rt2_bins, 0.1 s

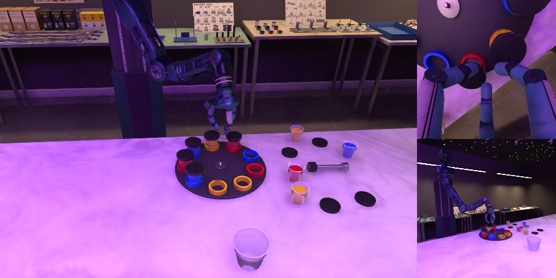R 417 342 101, 0 0 -100, -99 -17 0, 30, tips 0 -23 153, 20 11 153, -20 12 153. Base. Camera 1371 156 671, -83 11 -54, 13 99 0

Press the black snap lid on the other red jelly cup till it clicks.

0 130 137 125 128 128 130 204 128 128 128 128 128 128 128 128 128 128 128 128
